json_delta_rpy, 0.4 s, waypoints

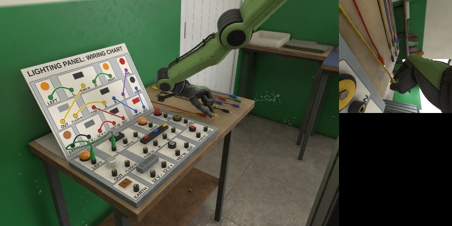R 248 -399 868, -55 50 -67, -71 -70 6, 2, tips 16 34 125, 16 56 126, 6 45 63, -10 43 56. Camera 551 445 1332, -15 -87 -47, -99 16 1

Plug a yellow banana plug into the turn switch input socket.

{"arm": {"position": {"x": 10.4, "y": -27.3, "z": 10.0}, "rotation": {"roll": 0.4, "pitch": -3.9, "yaw": 5.2}, "grip": 0.00, "thumb": {"thumb_x": 2.1, "thumb_y": 15.1, "thumb_z": -4.6}, "index": {"index_x": 2.4, "index_y": -15.1, "index_z": -4.9}, "middle": {"middle_x": 0.0, "middle_y": 0.0, "middle_z": -0.1}, "ring": {"ring_x": 0.0, "ring_y": 0.0, "ring_z": -0.1}}}
